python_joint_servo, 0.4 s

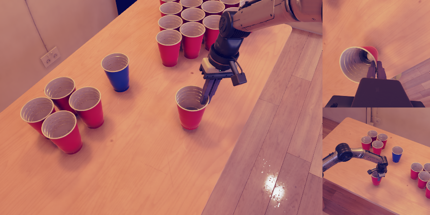R joints -6 34 20 77 15 49 -4, 506 103 113, 0 20 -98, 0 -98 -20, 4. Camera 69 307 674, 62 -11 -78, -23 -97 -5
arm.servo_j([-0.108, 0.602, 0.349, 1.336, 0.269, 0.851, -0.071])
arm.gripper.move(0.004)

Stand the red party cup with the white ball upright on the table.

arm.servo_j([-0.109, 0.618, 0.362, 1.334, 0.276, 0.825, -0.080])
arm.gripper.move(0.000)
